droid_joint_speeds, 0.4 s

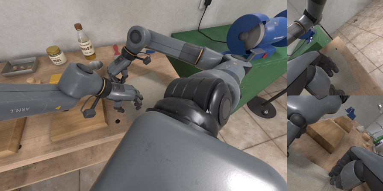R joints -35 66 32 118 -78 70 129, 364 -343 39, 1 2 -100, 62 78 2, 0, tips 14 39 124, 24 50 125, 6 52 126, -13 48 121. L joints 128 11 -116 100 19 31 75, 252 -250 45, -4 -4 -100, 67 74 -6, 44, tips 16 -17 123, 26 -77 125, 6 -77 125, -15 -77 121. Torso joints 599. Camera 85 -64 465, 28 -52 -81, -88 -48 0

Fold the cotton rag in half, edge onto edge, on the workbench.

[0.00, 0.00, -0.02, -0.01, -0.01, -0.01, -0.01, 1.00, 0.000, 0.000, 0.000, 0.000, 0.000, 0.000, 0.000, 0.000, 0.000, 0.000, 0.000, 0.000, -0.01, -0.05, -0.02, -0.12, -0.06, 0.15, -0.04, 0.54, 0.000, 0.000, 0.000, 0.000, 0.000, 0.000, 0.000, 0.000, 0.000, 0.000, 0.000, 0.000, -0.002]
